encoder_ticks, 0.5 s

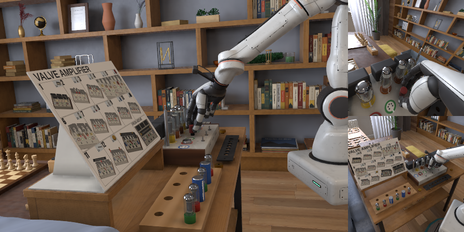R joints 22 -9 135 -62 35 101, 495 -248 874, 34 4 -94, 11 -99 -1, 31, tips 21 40 176, 34 92 178, 9 92 178, -14 57 94, -30 56 85. Torso joints 377. Base. Camera 700 1028 1178, -10 -97 -20, -99 12 -6
2301,1946,3584,1347,2442,3196,31,21,40,176,34,92,178,9,92,178,-14,57,94,-30,56,85,377,0,0,2048

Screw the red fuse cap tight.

2300,1945,3586,1340,2441,3206,18,21,42,176,34,82,178,9,82,178,-14,56,94,-30,56,85,377,0,0,2048
